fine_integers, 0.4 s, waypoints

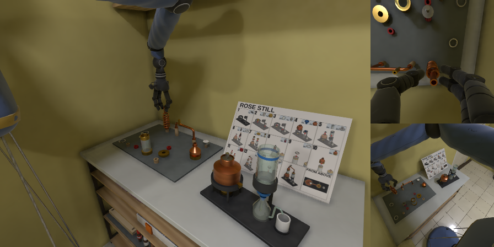R 850 104 181, 0 4 -100, 9 99 4, 34, tips 0 -29 176, 15 27 178, -15 28 178. Base. Camera 102 -747 535, 68 62 -38, 65 -75 -5
84980,10360,18080,1483,31371,604,3425,0,-2924,17644,1517,2736,17805,-1517,2765,17772,0,0,0

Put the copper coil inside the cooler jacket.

86238,10343,17885,1476,31367,603,2513,0,-2270,17513,1517,2090,17663,-1517,2176,17630,-1,1,1
